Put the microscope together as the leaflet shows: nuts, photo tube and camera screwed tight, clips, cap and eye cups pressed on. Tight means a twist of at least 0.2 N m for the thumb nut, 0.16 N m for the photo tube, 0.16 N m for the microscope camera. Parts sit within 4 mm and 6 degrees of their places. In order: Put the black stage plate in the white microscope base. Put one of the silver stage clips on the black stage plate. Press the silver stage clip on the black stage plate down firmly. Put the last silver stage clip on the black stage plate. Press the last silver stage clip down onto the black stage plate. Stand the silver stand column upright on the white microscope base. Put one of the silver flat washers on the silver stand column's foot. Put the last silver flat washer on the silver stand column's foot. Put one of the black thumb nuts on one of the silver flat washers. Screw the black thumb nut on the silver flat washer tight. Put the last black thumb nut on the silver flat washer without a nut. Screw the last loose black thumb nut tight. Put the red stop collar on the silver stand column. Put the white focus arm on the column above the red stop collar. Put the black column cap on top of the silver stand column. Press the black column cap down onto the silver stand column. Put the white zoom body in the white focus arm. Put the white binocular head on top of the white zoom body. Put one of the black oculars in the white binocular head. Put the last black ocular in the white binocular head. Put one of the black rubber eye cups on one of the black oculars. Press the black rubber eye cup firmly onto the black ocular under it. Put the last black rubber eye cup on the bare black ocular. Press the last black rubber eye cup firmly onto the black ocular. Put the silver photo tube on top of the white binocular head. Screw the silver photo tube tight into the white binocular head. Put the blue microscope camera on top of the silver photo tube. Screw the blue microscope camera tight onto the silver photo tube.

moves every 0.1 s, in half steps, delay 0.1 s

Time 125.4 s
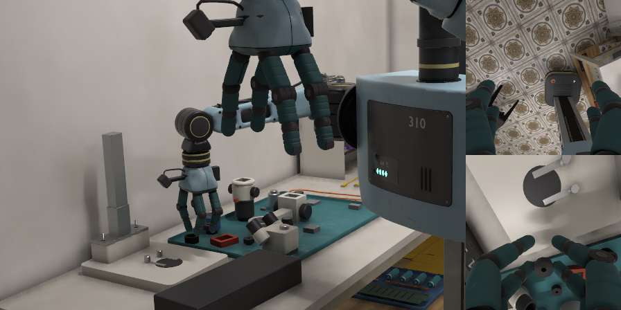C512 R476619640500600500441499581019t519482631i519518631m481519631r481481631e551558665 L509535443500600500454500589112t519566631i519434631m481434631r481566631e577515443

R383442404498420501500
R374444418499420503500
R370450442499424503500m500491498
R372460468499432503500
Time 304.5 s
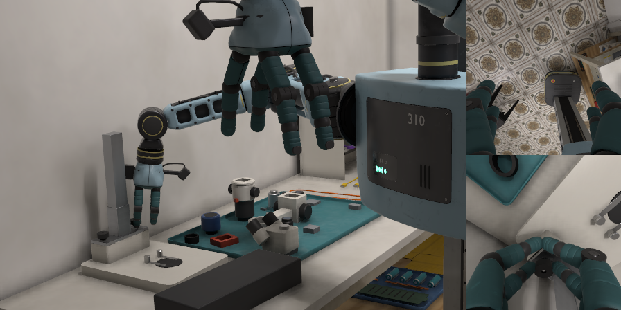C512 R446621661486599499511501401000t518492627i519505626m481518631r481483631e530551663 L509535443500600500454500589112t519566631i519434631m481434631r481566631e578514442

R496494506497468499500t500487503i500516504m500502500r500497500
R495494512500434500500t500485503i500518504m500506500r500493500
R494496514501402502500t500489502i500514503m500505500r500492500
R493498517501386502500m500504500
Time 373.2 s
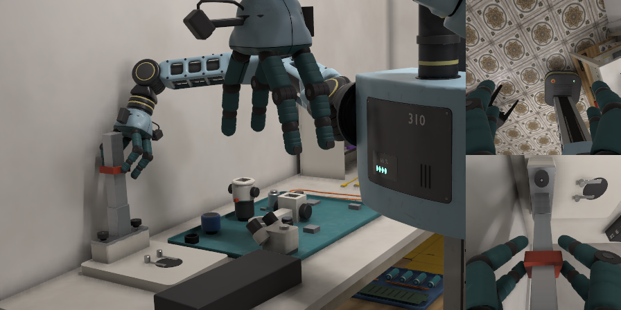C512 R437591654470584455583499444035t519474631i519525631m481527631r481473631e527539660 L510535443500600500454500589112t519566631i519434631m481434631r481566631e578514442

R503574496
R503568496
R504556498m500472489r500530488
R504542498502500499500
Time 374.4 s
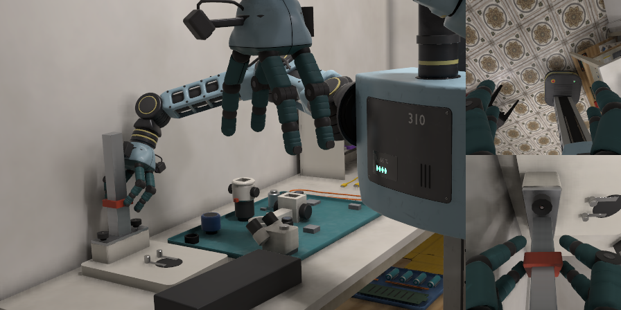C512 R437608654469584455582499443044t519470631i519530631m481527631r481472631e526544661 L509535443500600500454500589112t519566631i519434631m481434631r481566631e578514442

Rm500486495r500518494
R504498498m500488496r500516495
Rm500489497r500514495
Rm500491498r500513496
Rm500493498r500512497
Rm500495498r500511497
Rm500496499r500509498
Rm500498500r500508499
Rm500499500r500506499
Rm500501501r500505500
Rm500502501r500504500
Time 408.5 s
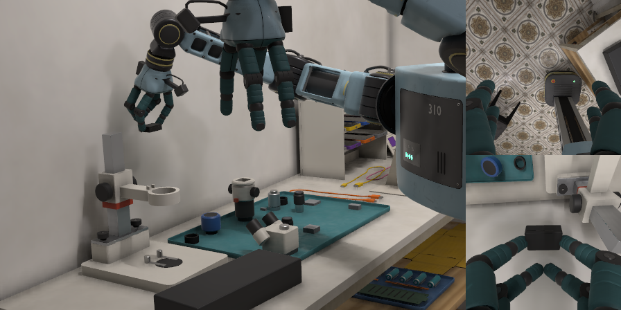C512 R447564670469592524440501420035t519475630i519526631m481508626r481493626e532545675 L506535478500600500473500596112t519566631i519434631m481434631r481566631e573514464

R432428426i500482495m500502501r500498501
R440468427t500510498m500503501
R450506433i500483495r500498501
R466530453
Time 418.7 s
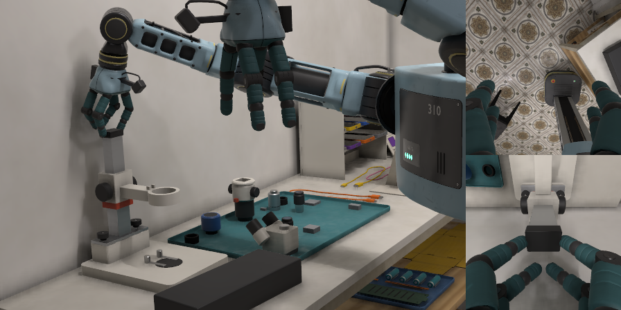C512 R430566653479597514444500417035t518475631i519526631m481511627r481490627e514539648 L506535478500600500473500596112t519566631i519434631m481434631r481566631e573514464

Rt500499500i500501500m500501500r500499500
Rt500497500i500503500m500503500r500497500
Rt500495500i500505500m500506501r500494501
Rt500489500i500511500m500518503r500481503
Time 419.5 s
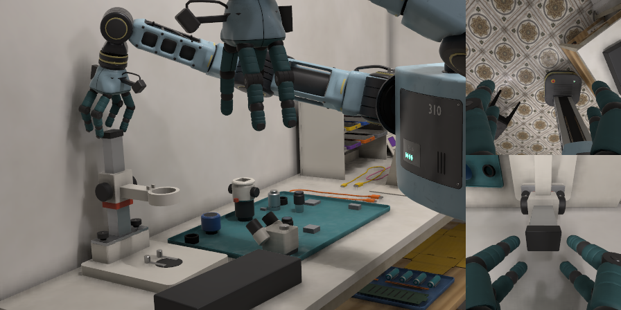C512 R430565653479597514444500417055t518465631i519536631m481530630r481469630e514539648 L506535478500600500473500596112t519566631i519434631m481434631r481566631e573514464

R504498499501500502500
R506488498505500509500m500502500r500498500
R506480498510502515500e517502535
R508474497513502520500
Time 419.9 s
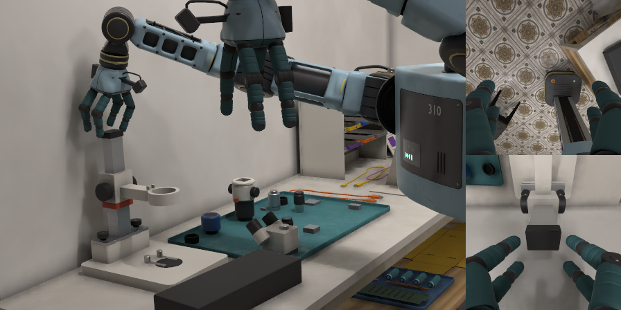C512 R430565652477596516444500417054t518465631i519535631m481534631r481466631e514540649 L506535478500600500473500596112t519566631i519434631m481434631r481566631e573514464

R510476497513502520500
R508482497508500514500
hold
hold
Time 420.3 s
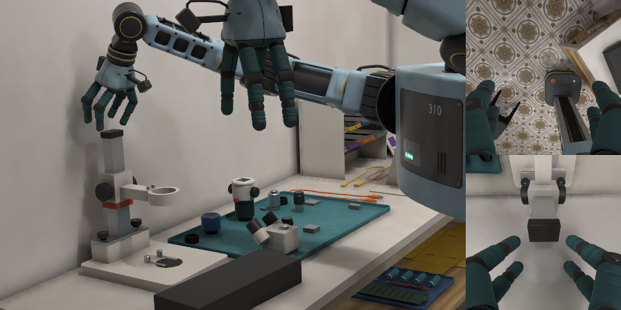C512 R431561652468592522443500418054t518465631i519535631m481534631r481466631e518540656 L506535478500600500473500596112t519566631i519434631m481434631r481566631e573514464

R503498498
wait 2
Rt500505500i500495500m500495500r500505500
hold
Rt500505500i500495500m500495500r500505500
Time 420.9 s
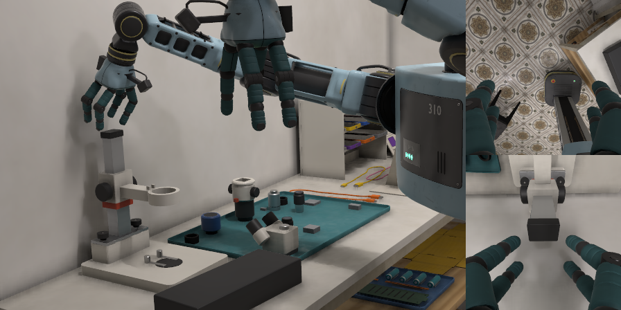C512 R431561652467592522443500418052t518466631i519534631m481534631r481466631e518540657 L506535478500600500473500596112t519566631i519434631m481434631r481566631e573514464

Rt500505500i500495500m500495500r500505500
Rt500505500i500495500m500495500r500505500
Rt500505500i500495500m500495500r500505500
Rt500505500i500495500m500495500r500505500
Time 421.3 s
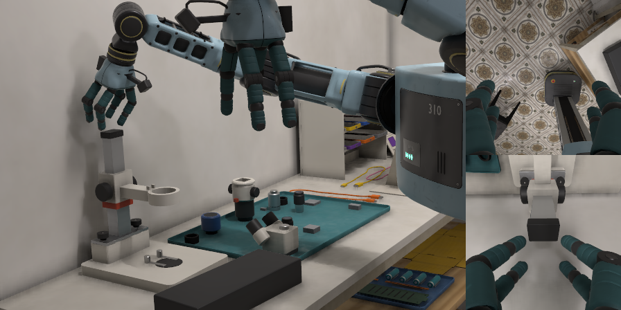C512 R430561652467592522443500418039t518473631i519528631m481528631r481472631e518540657 L506535478500600500473500596112t519566631i519434631m481434631r481566631e573514464

Rt500505500i500495500m500495500r500505500
Rt500505500i500495500m500495500r500505500
Rt500505500i500495500m500495500r500505500
Rt500505500i500495500m500495500r500505500
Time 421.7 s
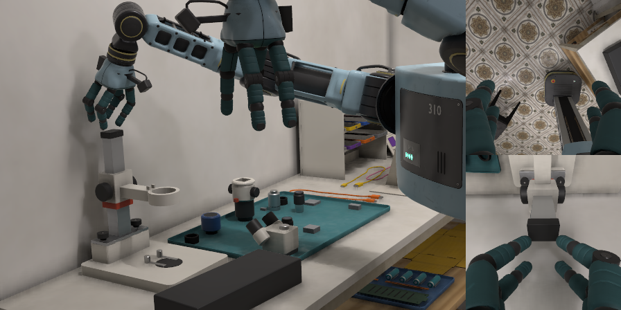C512 R430561652467592522443500418027t518479631i519522631m481522631r481478631e518540657 L506535478500600500473500596112t519566631i519434631m481434631r481566631e573514464

Rt500505500i500495500m500495500r500505500
Rt500505500i500495500m500495500r500505500
Rt500505500i500495500m500495500r500505500
Rt500505500i500495500m500495500r500505500
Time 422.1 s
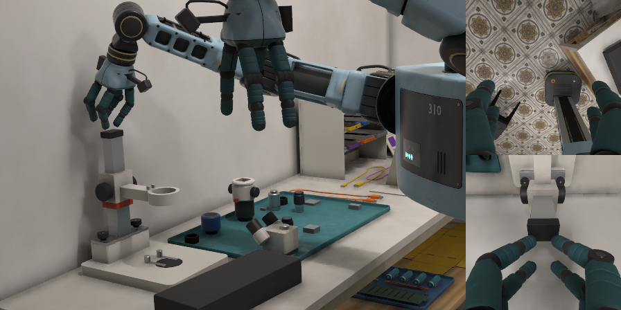C512 R430561652467592522443500418016t518485631i519517631m481516631r481484631e518540657 L506535478500600500473500596112t519566631i519434631m481434631r481566631e573514464

Rt500505500i500495500m500495500r500505500
Rt500505500i500495500m500495500r500505500
Rt500505500i500495500m500495500r500505500
Rt500505500i500495500m500495500r500505500
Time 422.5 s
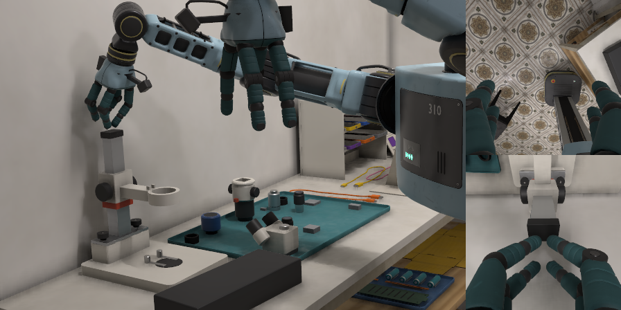C512 R430561652467592522443500418004t518491631i519511631m481511631r481489631e518540657 L506535478500600500473500596112t519566631i519434631m481434631r481566631e573514464

Ri500495500m500495500r500505500
Rt500503499i500494498m500495498r500505498
Rt500512494i500481490m500482491r500518491
Rt500522487i500468479m500469480r500531480
Rt500527482i500462470m500463471r500537471
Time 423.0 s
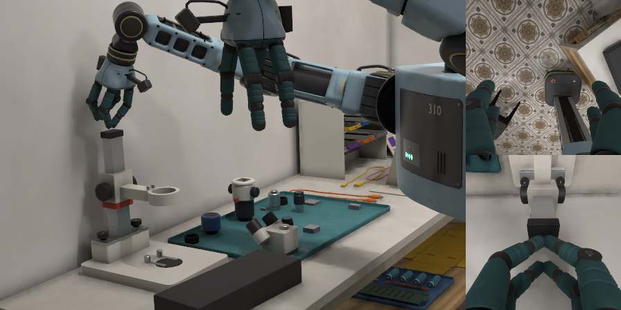C512 R430561652467592522443500418000t518496631i519506631m481505631r481495631e518540657 L506535478500600500473500596112t519566631i519434631m481434631r481566631e573514464

Rm500464471r500536471
hold
Rt500525483
R503502500501500502500
R501508502
R502512503
R502514503
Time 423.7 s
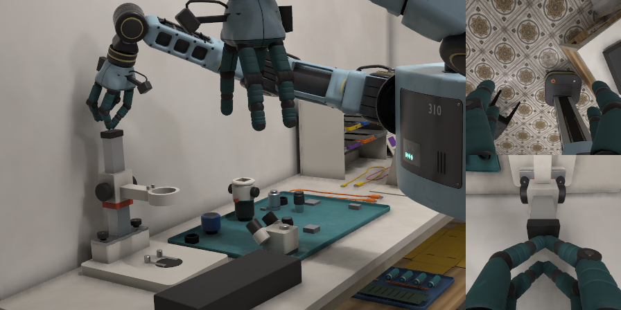C512 R430562652467592523443500418000t518497630i519506631m481505630r481495630e518541657 L506535478500600500473500596112t519566631i519434631m481434631r481566631e573514464

R504514502
R504516502
R504516502502500499500
hold
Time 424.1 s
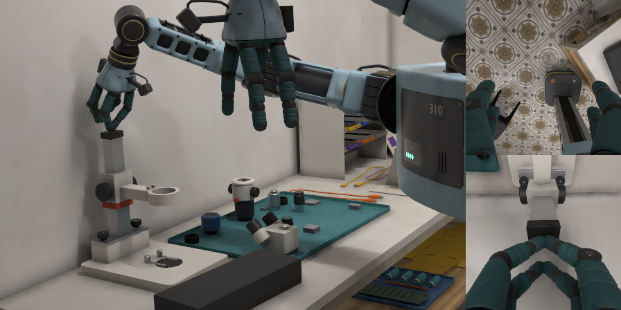C512 R430562652466591522443499418000t518497630i519506631m481505630r481495630e518542658 L506535478500600500473500596112t519566631i519434631m481434631r481566631e573514464

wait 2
R502500503
R502484503
R502472503
R503462500
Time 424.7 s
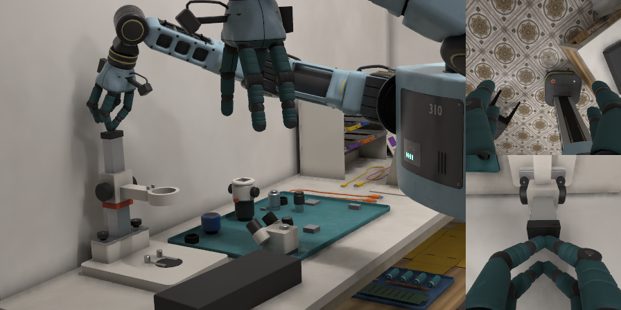C512 R430562652467592523443500418000t518497630i519506631m481505630r481495630e518541657 L506535478500600500473500596112t519566631i519434631m481434631r481566631e573514464

R504468499
hold
hold
hold
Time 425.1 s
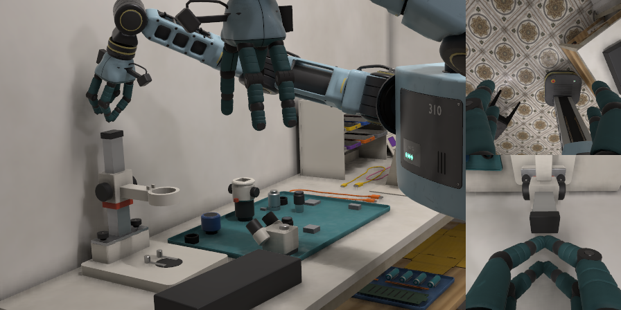C512 R431557653467592523443500418000t518497630i519506631m481505630r481495630e517539656 L506535478500600500473500596112t519566631i519434631m481434631r481566631e573514464

hold
hold
R522494515t500524484m500465472r500535472
R542490533499502498500t500510492i500477485m500479485r500521485
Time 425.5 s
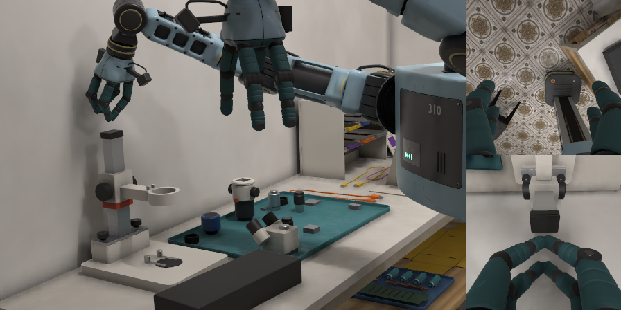C512 R430557653467592523443500418000t518497630i519506631m481505630r481495630e517539656 L506535478500600500473500596112t519566631i519434631m481434631r481566631e573514464

R571494561496502495500t500481502i500511500m500513500r500487500
R593500582494502492500t500466502i500537501m500537501r500463501
R607510597491502489500t500463502i500539502m500539502r500461502
R612516603490502485500t500473499i500532500m500531500r500469500
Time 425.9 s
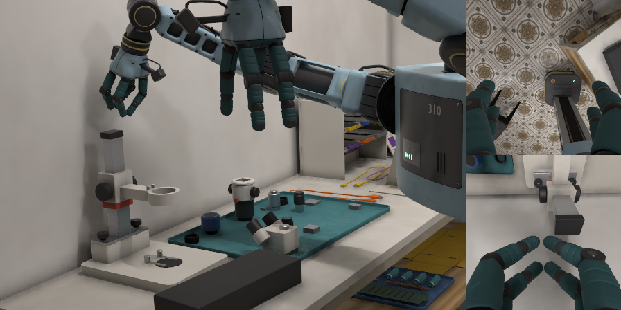C512 R439557661469592522442500418017t518481632i519514631m481515631r481485631e524541665 L506535478500600500473500596112t519566631i519434631m481434631r481566631e573514464

R614528603489502483500
R616542602488504481500
R615554601487504480500
R611564599486504478500i500501500m500501500r500499500
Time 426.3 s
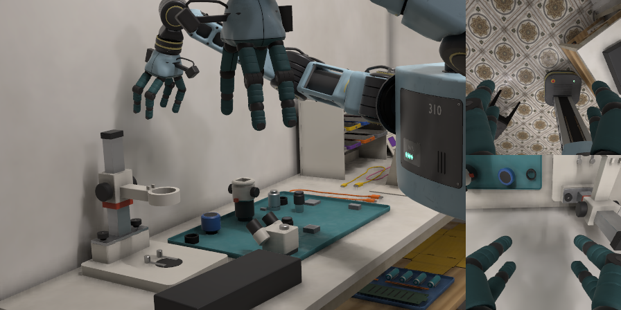C512 R458561678476596517442500419075t518454631i519545631m481545631r481455631e537547679 L506535478500600500473500596112t519566631i519434631m481434631r481566631e573514464

R603572595486504478500
R597580591487504480500
R594588587487504480500
R592596585488504481500e572522520 Le498500501
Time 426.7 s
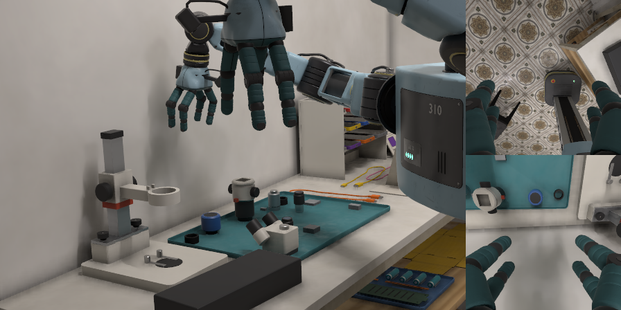C512 R475573694487599510440500420076t518454631i519546631m481546631r481454631e552551686 L506535479500600500473500596112t519566631i519434631m481434631r481566631e573514464

R590602582488504484500
R589606578489502486500
R584600571491502489500
R576588565
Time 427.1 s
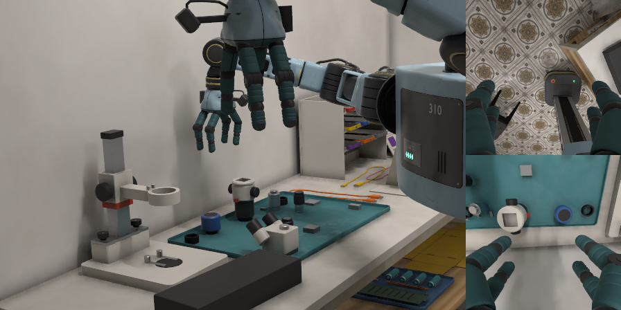C512 R490590708497600502438500421076t518454631i519546631m481546631r481454631e565554690 L506535479500600500473500596112t519566631i519434631m481434631r481566631e573514464

R560572550498502497500
R542556533
R524534517
hold
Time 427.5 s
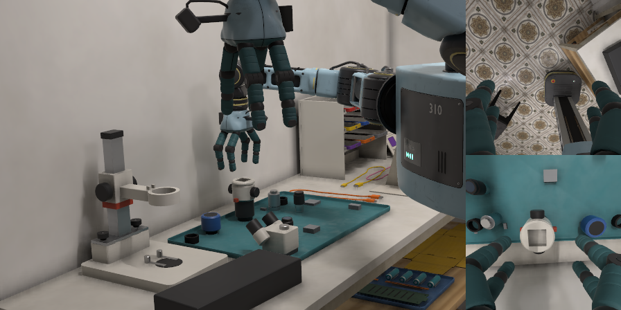C512 R501604717500600500438500422076t518454631i519546631m481546631r481454631e573555690 L506535479500600500473500596112t519566631i519434631m481434631r481566631e573514464

R507504502
hold
hold
hold
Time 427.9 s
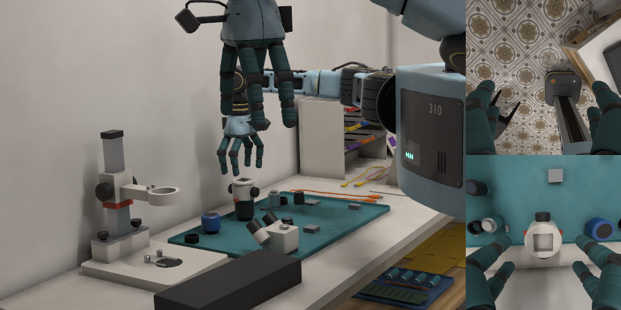C512 R502606718500600500438500422076t518454631i519546631m481546631r481454631e574556690 L506535478500600500473500596112t519566631i519434631m481434631r481566631e573514464

hold
hold
R499496498
hold
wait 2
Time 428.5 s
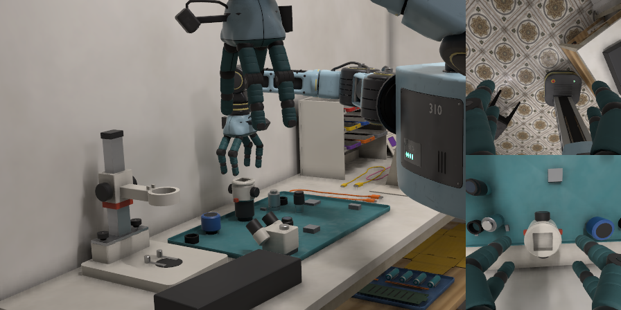C512 R502606718500600500438500422076t518454631i519546631m481546631r481454631e574556690 L506535478500600500473500596112t519566631i519434631m481434631r481566631e573514464

hold
R506524495500498500500
R511550494
R512560496
R509552498
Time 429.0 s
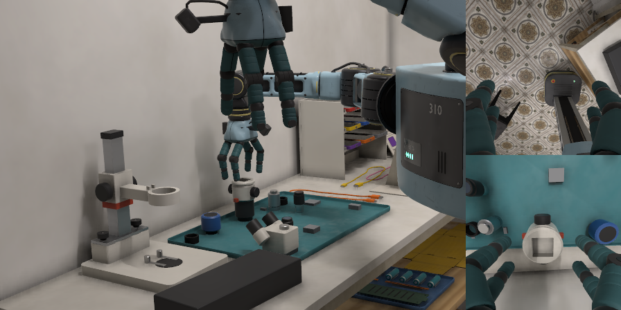C512 R502611718500600500438500421076t518454631i519546631m481546631r481454631e574556690 L506535478500600500473500596112t519566631i519434631m481434631r481566631e573514464

R504532499
R502514499500500500500
R502502499
hold
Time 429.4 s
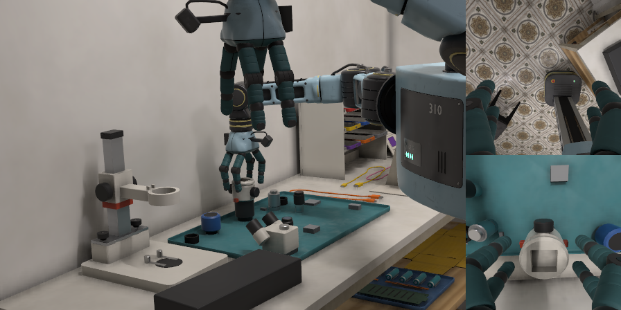C512 R503616718500600500438500421076t518454631i519546631m481546631r481454631e575556690 L506535479500600500473500596112t519566631i519434631m481434631r481566631e573514464

hold
Rt500506500i500495500m500495500r500505500
hold
Rt500506500i500495500m500495500r500505500
Rt500505500i500495500m500495500r500505500
Rt500505500i500495500m500495500r500505500
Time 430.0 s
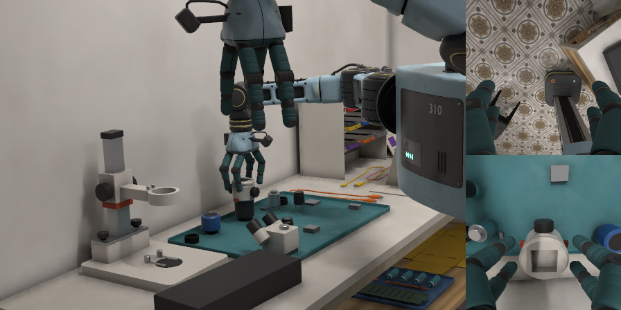C512 R503616718500600500438500421066t518460631i519542631m481542631r481458631e575556690 L506535478500600500473500596112t519566631i519434631m481434631r481566631e573514464

Rt500505500i500495500m500495500r500505500
Rt500505500i500495500m500495500r500505500
Rt500505500i500495500m500495500r500505500
Rt500505500i500495500m500495500r500505500
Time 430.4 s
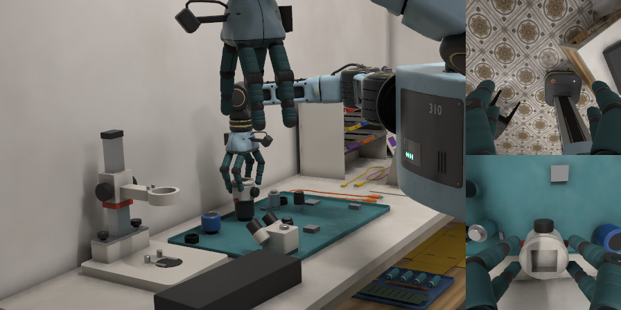C512 R503616718500600500438500421055t518466631i519537631m481537631r481463631e575556690 L506535478500600500473500596112t519566631i519434631m481434631r481566631e573514464

Rt500505500i500495500m500495500r500505500
Rt500505500i500495500m500495500r500505500
Rt500505500i500495500m500499500r500505500
Rt500499500i500495500r500501500
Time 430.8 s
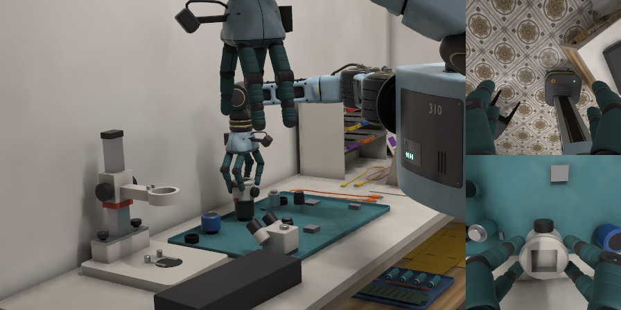C512 R503616718500600500438500421044t518471631i519531631m481532631r481469631e575556690 L506535478500600500473500596112t519566631i519434631m481434631r481566631e573514464

Rt500506499i500491498m500490498r500509498
Rt500517495i500474492m500472492r500525492
Rt500527490i500461483m500459483r500540483
Rt500528488i500459480m500457480r500542480
Ri500459480
R502494499
